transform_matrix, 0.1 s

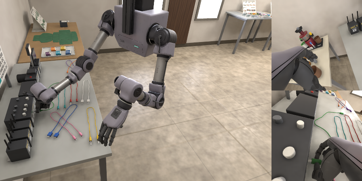R 603 -307 30, 39 3 -92, -69 -65 -31, 1, tips 15 34 108, 22 55 109, 5 45 63, -12 43 56, -28 40 51. L 520 322 262, 0 0 -100, -100 0 0, 96, tips 15 12 123, 26 -106 124, 5 -106 125, -16 -106 122, -40 -102 103. Base. Camera 900 760 897, -63 -53 -57, -67 74 6
right matrix: 0.604 -0.694 0.393 0.603 -0.761 -0.648 0.025 -0.307 0.237 -0.314 -0.919 0.030; gripper: 0.001; thumb: 0.015 0.034 0.108; index: 0.022 0.055 0.109; middle: 0.005 0.045 0.063; ring: -0.012 0.043 0.056; little: -0.028 0.040 0.051
left matrix: 0.000 -1.000 -0.001 0.520 -1.000 0.000 0.000 0.322 0.000 0.001 -1.000 0.262; gripper: 0.096; thumb: 0.015 0.012 0.123; index: 0.026 -0.106 0.124; middle: 0.005 -0.106 0.125; ring: -0.016 -0.106 0.122; little: -0.040 -0.102 0.103
base: 0.000 0.000 0.000

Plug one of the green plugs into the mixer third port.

right matrix: 0.604 -0.692 0.396 0.609 -0.760 -0.649 0.025 -0.311 0.239 -0.316 -0.918 0.031; gripper: 0.000; thumb: 0.021 0.052 0.098; index: 0.021 0.038 0.098; little: -0.027 0.040 0.052
left matrix: 0.001 -1.000 0.000 0.522 -1.000 -0.001 0.000 0.321 0.000 0.000 -1.000 0.262; index: 0.026 -0.105 0.124
